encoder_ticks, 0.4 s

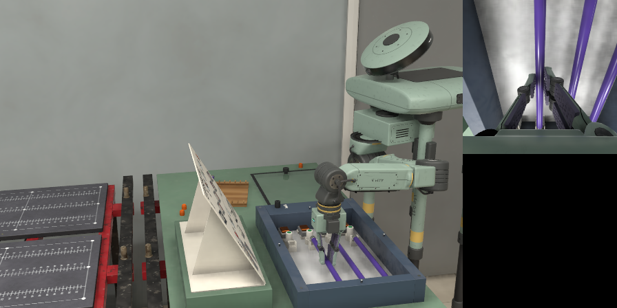R joints -90 103 81 93 75 98 100, 619 347 869, -1 -2 -100, -97 26 0, 14. Torso joints 556. Base. Camera 1447 1580 1675, -38 -87 -32, -91 41 -2
1028,3216,2975,3102,2906,3163,3185,14,556,0,0,2048

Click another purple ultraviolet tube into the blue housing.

1026,3216,2979,3109,2918,3157,3183,29,556,0,0,2049
